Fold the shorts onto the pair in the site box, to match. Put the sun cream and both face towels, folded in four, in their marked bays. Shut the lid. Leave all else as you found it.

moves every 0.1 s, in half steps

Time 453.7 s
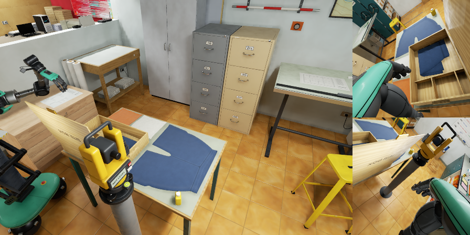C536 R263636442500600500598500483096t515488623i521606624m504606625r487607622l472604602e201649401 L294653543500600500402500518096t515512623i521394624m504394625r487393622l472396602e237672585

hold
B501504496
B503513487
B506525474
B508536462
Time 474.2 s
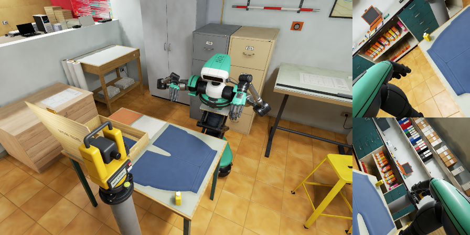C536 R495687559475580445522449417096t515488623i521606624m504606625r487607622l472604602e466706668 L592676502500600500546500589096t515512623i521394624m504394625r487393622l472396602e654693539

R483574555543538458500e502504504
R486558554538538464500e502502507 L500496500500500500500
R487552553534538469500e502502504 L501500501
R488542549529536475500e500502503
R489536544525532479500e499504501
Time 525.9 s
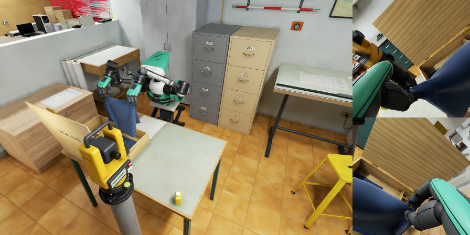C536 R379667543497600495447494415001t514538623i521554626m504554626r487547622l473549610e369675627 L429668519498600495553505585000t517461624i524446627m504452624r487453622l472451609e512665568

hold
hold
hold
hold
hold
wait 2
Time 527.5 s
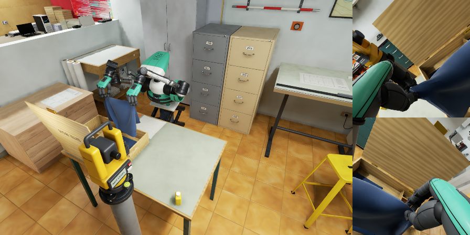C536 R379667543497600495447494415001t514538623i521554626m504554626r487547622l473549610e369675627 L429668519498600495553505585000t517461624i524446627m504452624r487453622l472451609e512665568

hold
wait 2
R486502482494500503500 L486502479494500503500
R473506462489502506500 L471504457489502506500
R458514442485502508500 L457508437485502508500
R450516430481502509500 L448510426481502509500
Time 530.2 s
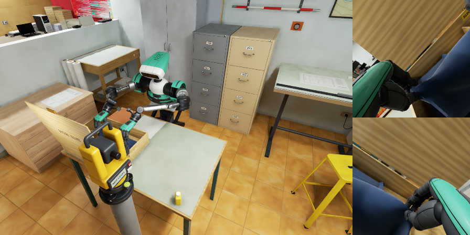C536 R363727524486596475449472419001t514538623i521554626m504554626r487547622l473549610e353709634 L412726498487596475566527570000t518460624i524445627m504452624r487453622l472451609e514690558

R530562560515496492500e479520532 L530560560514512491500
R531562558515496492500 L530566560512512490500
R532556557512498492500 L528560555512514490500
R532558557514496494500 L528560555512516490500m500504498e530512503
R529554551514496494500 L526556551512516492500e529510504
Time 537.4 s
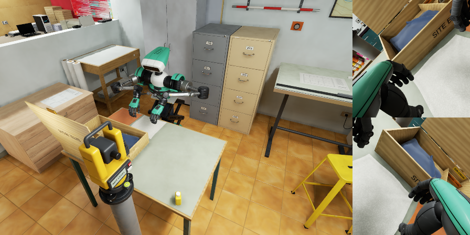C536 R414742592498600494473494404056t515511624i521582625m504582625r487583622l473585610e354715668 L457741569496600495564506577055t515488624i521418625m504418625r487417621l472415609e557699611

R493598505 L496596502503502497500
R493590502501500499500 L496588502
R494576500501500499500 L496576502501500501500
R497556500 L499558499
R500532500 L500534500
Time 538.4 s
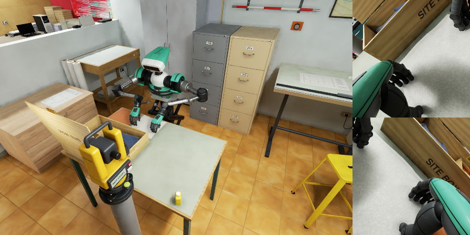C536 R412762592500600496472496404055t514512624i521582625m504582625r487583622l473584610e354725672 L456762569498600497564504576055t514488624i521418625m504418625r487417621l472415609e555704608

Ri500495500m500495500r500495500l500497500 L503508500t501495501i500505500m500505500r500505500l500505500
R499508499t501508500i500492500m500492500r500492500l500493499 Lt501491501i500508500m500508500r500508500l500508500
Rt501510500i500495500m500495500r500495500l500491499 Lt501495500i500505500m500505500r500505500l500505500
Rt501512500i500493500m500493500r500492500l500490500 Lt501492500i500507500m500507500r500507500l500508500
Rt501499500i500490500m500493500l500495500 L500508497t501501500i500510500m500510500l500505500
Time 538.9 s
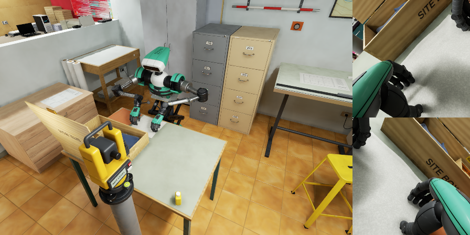C536 R412762593499600496472496404042t514517624i521574625m504574625r487574622l473574609e354725672 L456762570497600497564504576045t514486624i521426625m504426625r487426621l472424609e556704609

Rt501505500i500496500m500498500r500494500l500496500 Lt501493500i500502500m500501500r500505500l500504500
Rt501514497i500494498m500497499r500495500l500496500 Lt502484498i500505499m500502499r500505500l500504500
R499508499t502523495i500492497m500495498r500495500 Lt503475496i500507498m500503499r500505500l500504500
Rl500497500 L501508496i500509498
R499506499t501513497i500493499m500495499r500497500l500497500 Lt502485496i500508498m500506499r500504500l500504500
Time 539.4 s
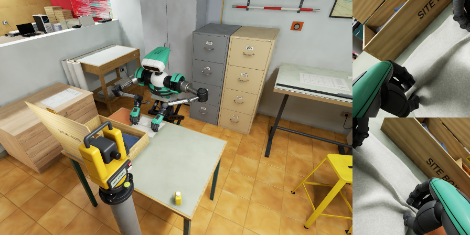C536 R412763592499600496472496404014t516535621i521563623m504566623r487566622l473568609e354725672 L456763569497600497564504576016t516466621i521436624m504433624r487434621l472431609e556704609

Rt501506499i500495500m500496500r500497500l500496500 L501506499t501492498i500507499m500505499r500505500l500505500
R499506501t500505499i499495499m500496500r500497500l500496500 Lt500494499i499506499m500505500r500505500l500506500
Rt500506499i499494499m500496500r500496500l500497500 L503506500i499505499r500504500
R499508501t500507499i499493499m500495500r500496500l500497500 L503508500t500496499i499506499m500504500r500503500l500504500
R499510501t500507498l500497500 L503510500t500495499i500507499m500504500r500503500l500503500
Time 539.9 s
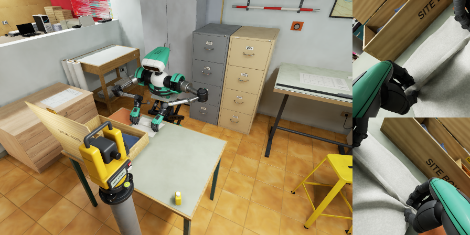C536 R412763592499600495472495404008t516538621i521560624m504563624r487561622l472563609e353725673 L455763569496600496564505576004t516459620i521440624m504439624r487440621l472438609e556704609

Rt500508497i500492498m500495499r500497500l500497500 Lr500503500l500503500
Rt501509497i500492498m500495499r500497500l500497500 Lt500494498i500508498m500503499r500503500l500503500
Rm500495499 Lt500492498i500509498m500504499r500503500l501503500
Ri500492498m500495499l500498500
Rt500510497i500491498m500494499r500498500l500498500 Lm500504499r500502500
Lt500491497i499510497m500505499r500502500l500502500
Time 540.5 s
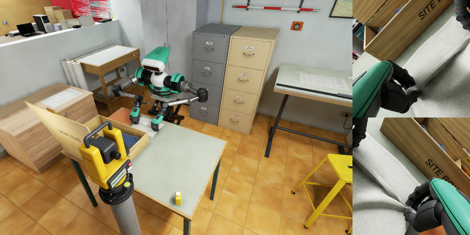C536 R412762592499600494472494404006t517539622i521559625m504561624r487557622l472558609e353725673 L455762569496600496564506576002t517459621i521442625m504442624r487445622l473443609e556704609

R500510503t500511496i499491497r500498500 Lr500502500
R500510503i499490497m500494498r500498500l500498500 Lt500490496m500505499r500502500l500502500
Rt500512496 L503510500i500511497r500502500
Rm500494498 Lm500505499l500501500
Rm500493498r500499500 Lt501489496l500501500
Rt501513495i500489496r500498499l500499500 Li499511496r500501500l500501500
Lt500488495m500505498r500501500l500502500
Li499512496
Rr500499500 Lr500501500
R499506501 L504506501
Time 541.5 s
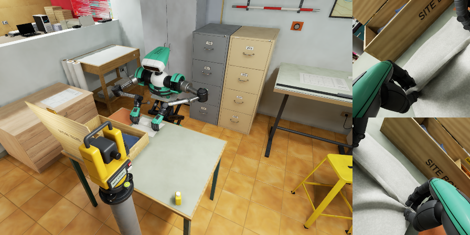C536 R412762592499600494472494404005t517539622i521558625m504559625r487553621l472555609e353725673 L455762569496600496564506576001t517460622i521443625m504445625r487449622l472447609e556704609

R499490501 L504490501t501487495
R501472501501500501500 L504470501500500497500
R503454500 L501452501m501505498r500501500
R503448500499500501500m500494498l500499500 L501448501497500500500
R501452499 L500454500l500501500
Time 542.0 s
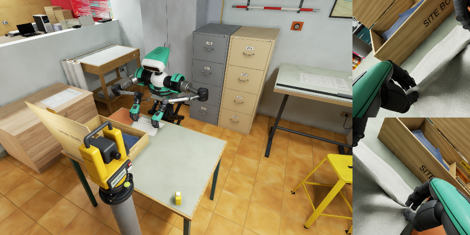C536 R413753592498600494472494404005t517538622i521558625m504558625r487552622l472554609e354722671 L456753569497600495564506576000t517460622i521443626m504446624r487450622l472447609e557703610

R501464499t500514495 L499466499t500486495
R500480500i499489496r500499500 L496482499
Rm501494497
Ri499488496 Li499513496
R500500500 Lm500505498
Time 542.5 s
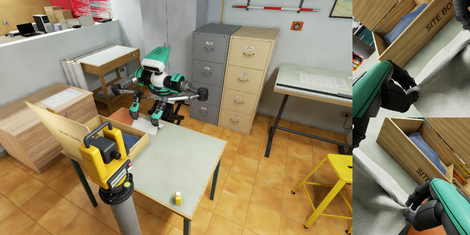C536 R413749592498600495472494404004t517538623i521558625m504558625r487552622l472554609e354721670 L455750569497600495564506576000t517460623i521443626m504446625r487450622l472448609e556702609

Li499513495r500501500
Rt501515495l500499500 Lt500485494m500505498l500501500
R501502499m500493498 L503502500i499513495m500505498
Rr500499500
Ri500487496
Rt501516494m501493497r500498500l501499500
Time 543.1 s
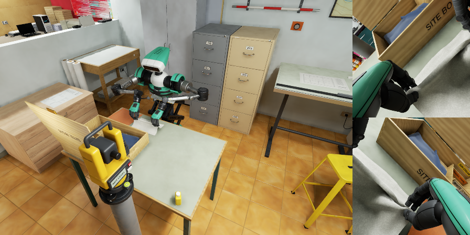C536 R413750592498600495472494404004t517538623i521557626m503557626r487551622l472553609e354721670 L456750569497600495564506576000t517460623i521443626m504446625r487451622l472449609e557702610

Rm501493497 Lm501505498
Rt500517494m501493497l500499500
R500482497i498487495l500499500 L500482497
R497460492e500476492 L498458493r500501500
R489440479t500518493m500493497r500499500l500499500 L491438481499498501500
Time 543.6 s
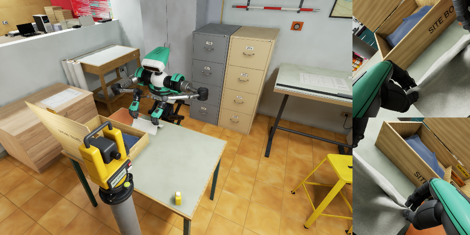C536 R413746591498600495472494404004t517538624i521557626m504556626r487550622l472551609e354718669 L456746568497600495564506576000t517460623i521444626m504446625r487451622l472449609e556701609

R479430464 L481428464
R469440445500498500500 L471440446e460472472
R460460428i499486495 L461460430
R460484428m501493497 L461486430500500500500
R466506442 L468508443
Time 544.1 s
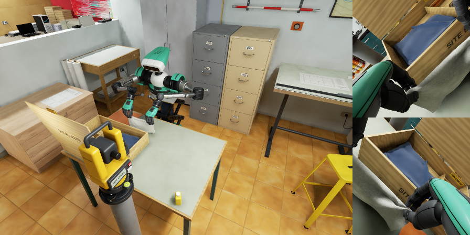C536 R404734574498600495473495404003t517538624i521557626m504556626r487549622l472551609e358712664 L447734552497600496564506577000t517460623i521444626m504446625r487452622l472449609e546696602

R486528477 L488528478
R508548515m500492497 L508546518
R525556547l500499500e481528524 L526556548
R533556562r500499500e480526528 L534554561
R533554565t501519493e483528528 L535552562
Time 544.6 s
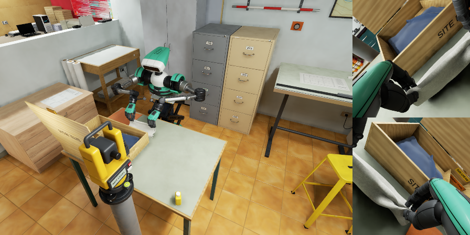C536 R407745580498600494473494404003t517538624i521557626m503555626r487549622l472550609e356717667 L450745558496600495563506577000t517460623i521444626m504446625r487452622l472449609e550700604

R533554565500500500500i499486495e487528523 L532552559
R533552562e490528520 L532554559
R532550559i500485495e495526517 L532552557
R526544548 L526546546
R517540532t501520492m501492496r500499500l500499500 L517540532
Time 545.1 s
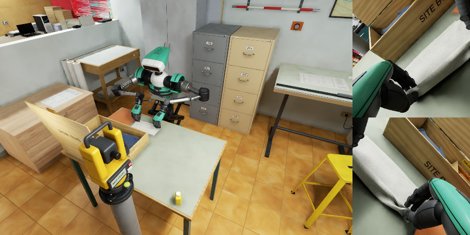C536 R415759597498600494473493404003t517537624i522556626m503554626r487548622l472550609e353724673 L459759574496600495564507577000t517460623i521444626m504446625r487452622l472449609e559704612

R508526515t499514495i498491496m501497498r500504501l499504501 L509528517t500490497i499508497m500501499r500495501l499496501
R503512506t498497499i499506499m501511500r499516502l497515502 Lt499506500i500494499m500488500r499485501l498485502
Rt498481500i499516499m501523500r499525501l499527501 Lt498522502i500482500m500477501r500474501l499477501
R500504500t498477500i500521499m500520499r500524500l501527499 Lt498526501i500480499m500480500r500472500l500478500
Rt499477500i500522499m500520499r501514499 Lt499522501i500478499m500480500r501482499
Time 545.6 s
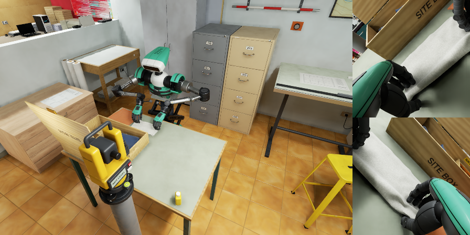C536 R416762598498600494473494404032t516523624i521569625m504571625r486570623l470574611e353726673 L459762575496600495563506577032t515477624i521430626m504429625r487428623l471428611e560705613

Rt499490500i499517499m500514499r501510499l502508498 Lt500510500i500484499m500486499l502491498
Rt500497500i499511499m500511500 Lt500503500i500489499m500489500l501494499
Rt500501500 Ll501496499
Lt500499500i500499500
Ri500499500m501500501 Li500504501m500500501
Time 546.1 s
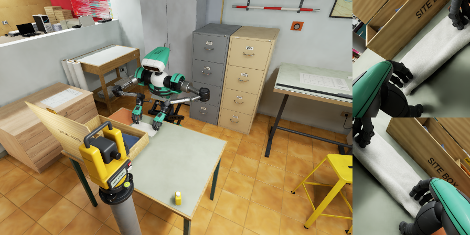C536 R416762598498600494473494404057t515514624i520587624m504586624r487580622l472582609e353726673 L459762575496600495563506577057t515486624i521414624m504415625r488420622l472418609e560705613

Ri501497500m501498501 Li500507501m500501500
Ri501496501m500497501 Lm500502501
Ri500495501m500496500 Li500505500m500503500
Ri500495501m500496500 Li500504500m500504500
Ri500495500m500496500 Li500504500m500504500
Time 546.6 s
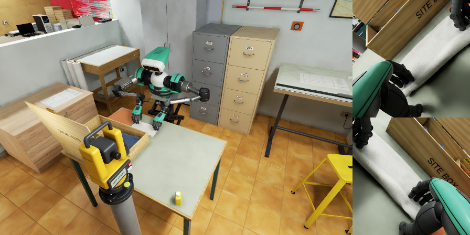C536 R416762598498600494473494404053t515514624i521582625m504582625r487580622l472582609e353726673 L459762575496600495563506577052t515486624i521420625m504418625r488420622l472418609e560705613

hold
Rm500498500
Lm499502500
Ri500499501m500499501
Rm500499501
Li501500501m500501501
Ri500499500
hold
Li500499500m501500500
R500500500m499499499
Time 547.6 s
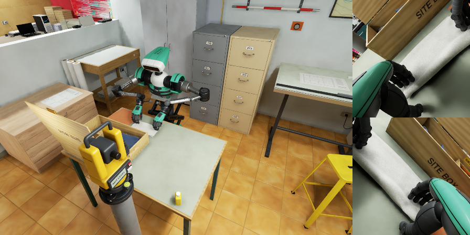C536 R416762598498600494473494404050t515514624i521578626m504579626r487580622l472582609e353726673 L459762575496600495563506577049t515486624i521422626m504421626r488420622l472418609e560705613

R500484500i500500499 L500486500
R500462500 L500462500i500499499m500499500
R496438502 L494438500
R487426505i500502500m501502500l500501500e493464496 L487426505l500499500
R462430514e477464517 L464432516t500501500
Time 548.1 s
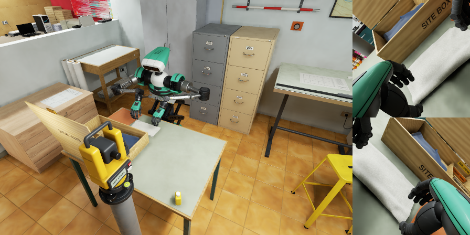C536 R414748599498600494473494404050t515514624i521579625m504579625r487580622l472582609e353721672 L457748576496600495563507577050t515486624i521421625m504421626r488420622l472418609e560703613

R436446526r500501500e461474548 L435446527i500499500r500499500e445470453
R415466536e454484571 L414464535e425468443
R408478541t500499500i500501500m500501500l500501500e453486587 L407476540m500499499l500499500e414470443
R409488544e458490594 L409486544t500501500i500499500r500499500e404476448
R410486542r500501500e465486598 L407484542m500499500e400476455
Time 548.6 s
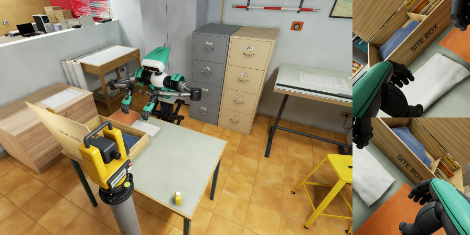C536 R392741608498600494473494404052t515513624i521580625m504581625r487581622l472583609e341716691 L435741585497600495563506577052t515487624i521420625m504420625r488419622l472417609e540696599

R408488541 L407488542m500499500e398478464
R408486541t500499500i500501500m500501500l500501500 L407490540t500501500i500499500r500499500l500499500e395482472
R408484541r500501500 L408488541m500499500e396482481
R411486544 L411488541e398484491
R414484541t500499500i500501500 L414488538t500501500i500499500r500499500e402486497
